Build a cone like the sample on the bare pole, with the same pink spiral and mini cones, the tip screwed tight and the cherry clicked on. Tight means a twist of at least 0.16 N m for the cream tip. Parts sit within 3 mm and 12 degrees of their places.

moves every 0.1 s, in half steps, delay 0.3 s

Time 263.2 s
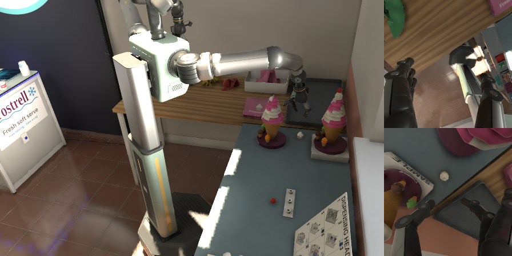C534 R627743622518598511448500585051t500465645i523603629m500534647r477603629e571635565 L469665723500600500552500415126t500576645i523426647m500426647r477426647e397591738

R491536492e499530502
R494516495e498520499
hold
hold
R498498499
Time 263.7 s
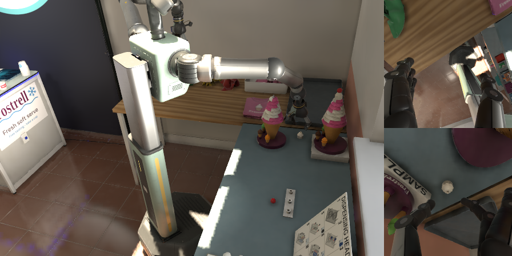C534 R627762619519597515437500578051t500465645i523603629m500534647r477603629e570646564 L470665722500600500552500415126t500576645i523426647m500426647r477426647e397591738

hold
hold
R500516500t500502500m500498500
R502538501t500501500m500499500
R505554504t500509498i500498502m500488498r500498502
R506560505t500502500i500501500m500499500r500500501
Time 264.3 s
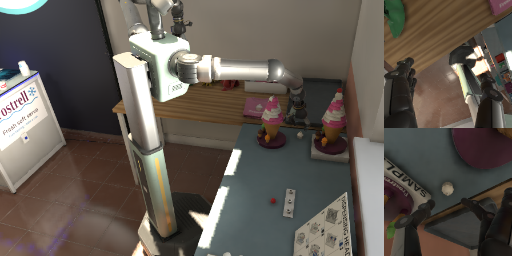C534 R627763619519597515437500578051t500465645i523603629m500534647r477603629e570647564 L470665722500600500552500415126t500576645i523426647m500426647r477426647e397591738

R505552504t500504499i500500499m500496499
R505536504t500499500m500502501
R502516501i500501499
Ri500504496r500502498
Ri500504496r500502498
